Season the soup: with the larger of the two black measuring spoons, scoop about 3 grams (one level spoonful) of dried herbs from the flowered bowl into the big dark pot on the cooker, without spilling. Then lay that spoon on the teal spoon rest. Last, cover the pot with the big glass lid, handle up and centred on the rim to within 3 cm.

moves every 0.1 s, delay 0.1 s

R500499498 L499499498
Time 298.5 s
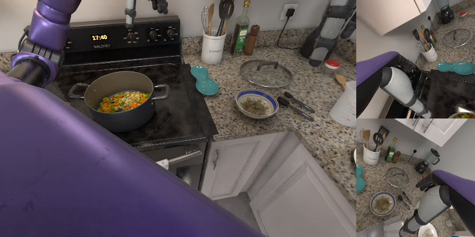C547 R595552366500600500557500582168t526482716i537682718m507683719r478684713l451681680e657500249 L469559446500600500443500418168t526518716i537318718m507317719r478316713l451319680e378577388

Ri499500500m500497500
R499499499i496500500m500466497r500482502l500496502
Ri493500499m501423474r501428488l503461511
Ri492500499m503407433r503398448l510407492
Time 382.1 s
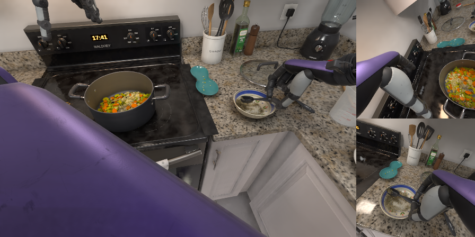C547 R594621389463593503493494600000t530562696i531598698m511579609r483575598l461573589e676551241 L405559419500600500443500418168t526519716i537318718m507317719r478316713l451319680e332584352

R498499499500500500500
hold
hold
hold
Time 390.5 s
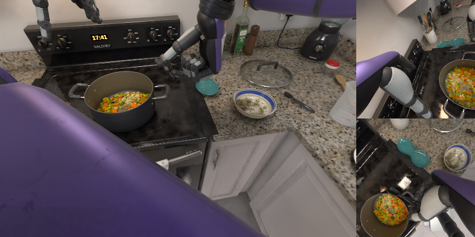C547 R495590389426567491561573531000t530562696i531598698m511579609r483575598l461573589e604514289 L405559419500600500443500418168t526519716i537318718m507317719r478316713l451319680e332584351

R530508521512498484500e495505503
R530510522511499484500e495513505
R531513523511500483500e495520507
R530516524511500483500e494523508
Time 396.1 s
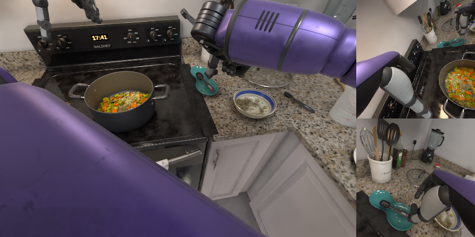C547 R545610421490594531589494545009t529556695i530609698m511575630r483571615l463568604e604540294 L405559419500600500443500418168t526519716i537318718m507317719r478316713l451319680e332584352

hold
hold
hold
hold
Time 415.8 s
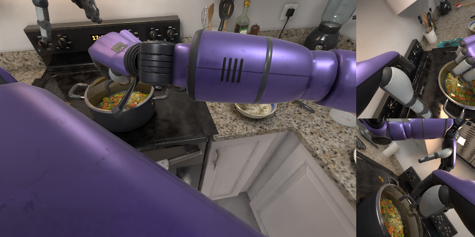C547 R442594389478582553428450548008t527564717i541598719m512598719r483575598l461573589e596544296 L405559419500600500443500418168t526519716i537318718m507317719r478316713l451319680e332584352

hold
hold
R500497498t501530489
hold
hold
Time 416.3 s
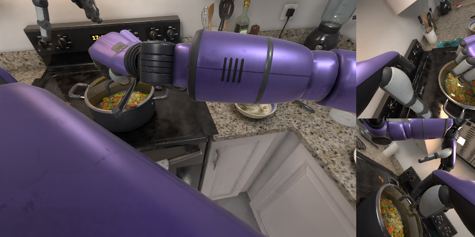C547 R442594389478582553428450548008t527564717i541598719m512598719r483575598l461573589e597544296 L405559419500600500443500418168t526519716i537318718m507317719r478316713l451319680e332584351

hold
R499500499t501521493i499491497m499489495
Rt500506498i500498499m500497499
R500499498t500499500i500501500m500501500
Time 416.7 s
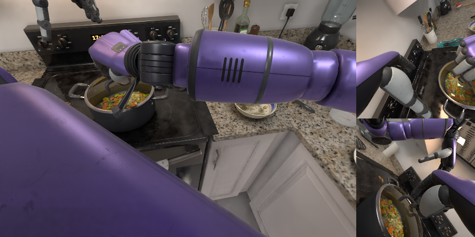C547 R442594389478582553428450548010t527563717i542599719m512599720r483575598l461573589e596544296 L405559419500600500443500418168t526519716i537318718m507317719r478316713l451319680e332584352

Rt500498500i499502500m500502500
Rt500497500i499503500m500503500
Rt500496500i500505500m500505500r500500501l500500501
Rt500491500i500510500m500510500r500499503l500499503
Rm500508500r500496511l501497509
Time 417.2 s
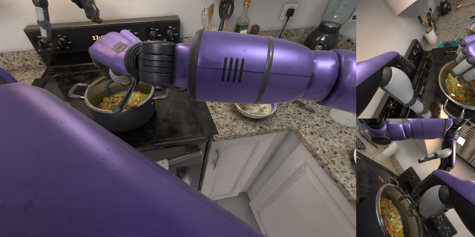C547 R442594389478582553428450548020t527559717i541605719m512606720r483575599l461573590e597544296 L405559419500600500443500418168t526519716i537318718m507317719r478316713l451319680e332584352

Rt500491501i500505500r500498507l501498506
Rt500492501r500495507l502498508
R500499497t500488501i500504500m499503500r500497506l501498507
R502492492t500488501l501498505
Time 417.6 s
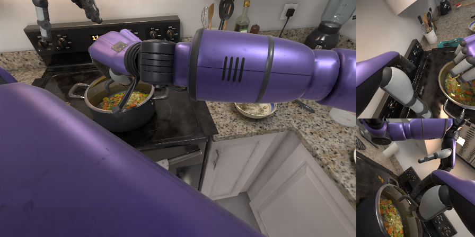C547 R442594389478582553428450548032t526553717i541611719m511611720r483569610l462569601e597543296 L405559419500600500443500418168t526519716i537318718m507317719r478316713l451319680e332584352

R505485486t501487501i500505500m500505500r500500503l501500503
R510478483500501500500t500495501i500504500m500505500r500501503
R517476483500503499500t500499500i500506500m500506500
R525476485499504499500t500499500i500507500m500507500r500501502l500500501
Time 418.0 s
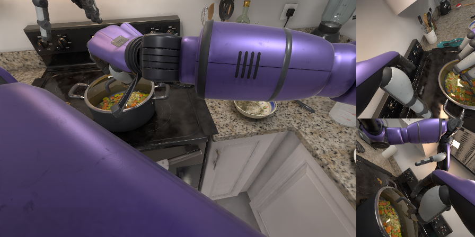C547 R447585383479581555430449549050t526541718i541617719m511618720r483569615l463569604e603539294 L405559419500600500443500418168t526519716i537318718m507317719r478316713l451319680e332584352

R531477486498505499500t500500499i500505500
R537477487498507499500t500494500i500508500m500508500
R540477487499508498500t500497500i500504500m500504500
R541477486499508498500t500490500i500510500m500510500
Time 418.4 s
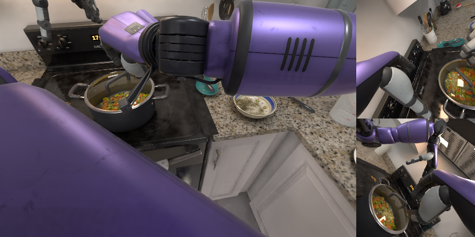C547 R463574378483581557436448556062t526538718i541626720m511626720r483570615l463569604e615532289 L405559419500600500443500418168t526519716i537318718m507317719r478316713l451319680e332584352

R542477486498508497500t500497500i500503500m500503500
R542476487498509497500t500490500i500510500m500510500e528480483
R538479489498508497500t500491500i500508500m500508500
R521488493498505497500
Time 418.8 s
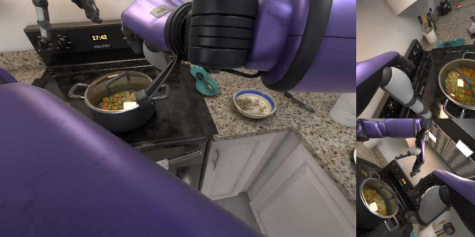C547 R482565373490581558443447563082t526528718i541636720m511637720r483570615l463569604e627525283 L405559419500600500443500418168t526519716i537318718m507317719r478316713l451319680e332584352

hold
R498501500
hold
hold
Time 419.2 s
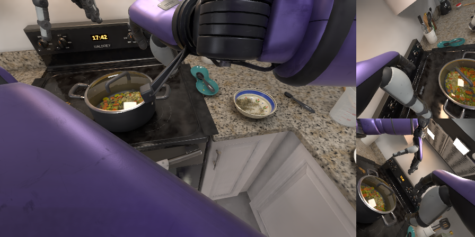C547 R484564372493582557443450565088t526525718i541639720m511639720r483570615l463569604e627522282 L405559419500600500443500418168t526519716i537318718m507317719r478316713l451319680e332584351

hold
R499500498
hold
hold
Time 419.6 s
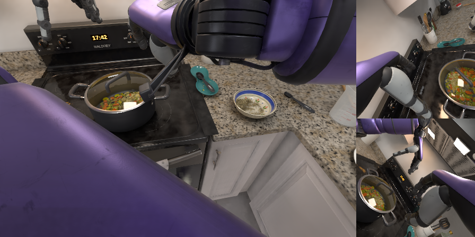C547 R484564372493582557443450565088t526525718i541639720m511639720r483570615l463569604e627522282 L405559419500600500443500418168t526519716i537318718m507317719r478316713l451319680e332584351

hold
hold
hold
hold
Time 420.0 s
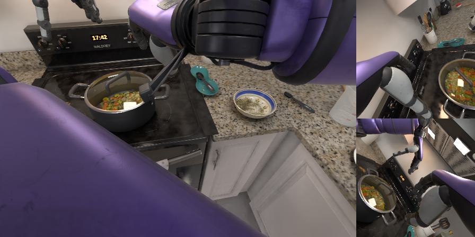C547 R484564372493582557443450565088t526525718i541639720m511639720r483570615l463569604e627522282 L405559419500600500443500418168t526519716i537318718m507317719r478316713l451319680e332584352

hold
hold
hold
hold
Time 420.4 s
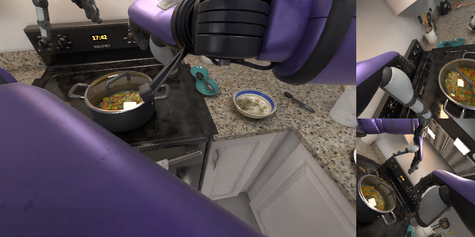C547 R484564372493582557443450565088t526525718i541639720m511639720r483570615l463569604e627522282 L405559419500600500443500418168t526519716i537318718m507317719r478316713l451319680e332584352

done
